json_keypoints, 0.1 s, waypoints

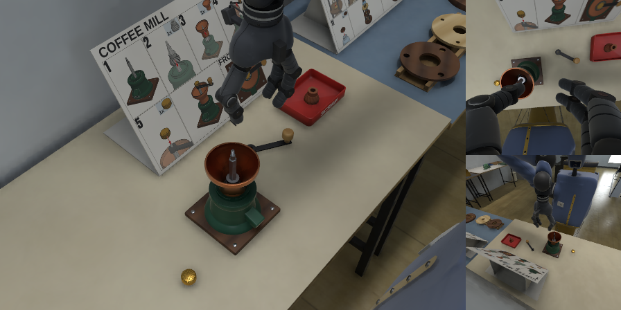R 520 -49 252, 0 1 -100, -11 -99 -1, 61, tips 0 -47 177, 15 38 178, -15 36 178. Camera 103 434 873, 45 -46 -77, -71 -70 0
{"arm": {"points": [520.2, -50.1, 371.8, 524.8, -9.0, 252.1, 515.5, -89.6, 251.5], "thumb": [0.0, -46.8, 176.7], "index": [15.2, 37.9, 178.4], "middle": [-15.2, 35.7, 178.0]}}

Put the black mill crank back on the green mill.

{"arm": {"points": [530.3, -99.8, 370.6, 529.6, -70.1, 250.6, 532.1, -129.0, 250.5], "thumb": [0.0, -30.6, 176.7], "index": [15.2, 28.3, 178.4], "middle": [-15.2, 28.3, 177.9]}}
